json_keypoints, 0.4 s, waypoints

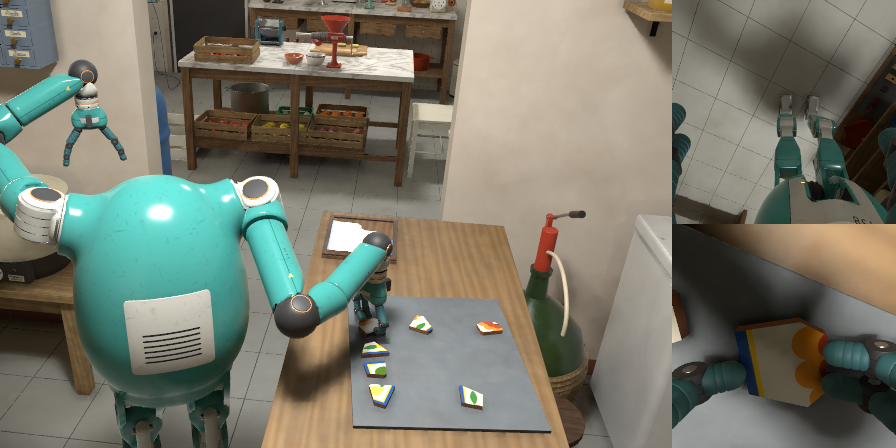R -148 -493 19, 0 0 -100, 99 11 0, 46, tips 0 -32 130, 12 31 131, -12 31 131. L 420 128 314, 0 0 -100, 0 -100 0, 126, tips 0 75 145, 12 -74 147, -12 -74 147. Base. Camera -1354 58 993, 83 -31 -46, -32 -94 4
{"right": {"points": [-148.3, -493.1, 139.1, -181.3, -497.0, 19.1, -115.5, -489.8, 19.0], "thumb": [0.0, -32.2, 129.7], "index": [11.5, 31.2, 130.7], "middle": [-11.5, 31.0, 130.8]}, "left": {"points": [420.2, 128.3, 434.0, 420.3, 55.3, 313.9, 420.3, 201.4, 314.1], "thumb": [0.0, 75.1, 145.4], "index": [11.5, -74.1, 146.5], "middle": [-11.5, -74.1, 146.5]}, "base": [0.0, 0.0, 0.000]}

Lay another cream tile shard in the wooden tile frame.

{"right": {"points": [-148.2, -493.1, 142.3, -173.8, -496.1, 22.3, -122.8, -490.6, 22.2], "thumb": [0.0, -27.1, 128.6], "index": [11.5, 27.3, 129.7], "middle": [-11.5, 28.0, 129.9]}, "left": {"points": [420.4, 128.3, 433.9, 420.5, 55.4, 313.8, 420.5, 201.5, 314.0]}}
